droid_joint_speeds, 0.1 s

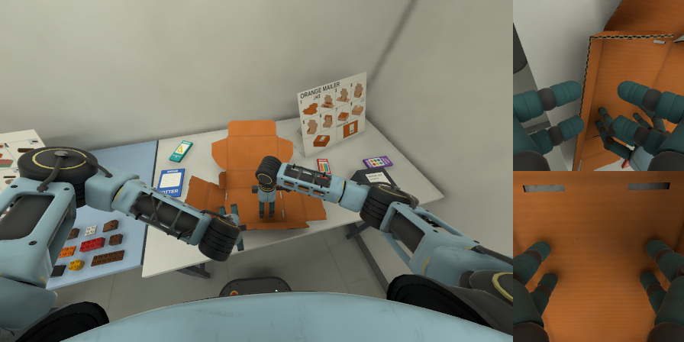R joints 48 24 -75 90 52 -85 -115, 428 -63 16, 0 0 -100, -100 5 0, 91, tips 18 -53 131, 19 53 131, -19 53 131, -19 -53 131. L joints 81 26 -119 133 37 -83 -54, 316 59 89, 41 -2 -91, 91 13 40, 27, tips 19 22 108, 19 -21 108, -19 -21 107, -19 21 108. Torso joints 761. Base. Head -4 54. Camera 124 -5 652, 59 -4 -81, -7 -100 0

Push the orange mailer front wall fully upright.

[0.00, 0.00, 0.00, -0.01, 0.00, 0.00, 0.00, 0.23, 0.000, 0.000, 0.000, 0.000, 0.000, 0.000, 0.000, 0.000, 0.000, 0.000, 0.000, 0.000, -0.09, -0.05, -0.10, -0.27, -0.08, 0.22, -0.16, 0.72, 0.000, 0.000, 0.000, 0.000, 0.000, 0.000, 0.000, 0.000, 0.000, 0.000, 0.000, 0.000, 0.000, 0.000, 0.000, 0.00, 0.00, 0.00]
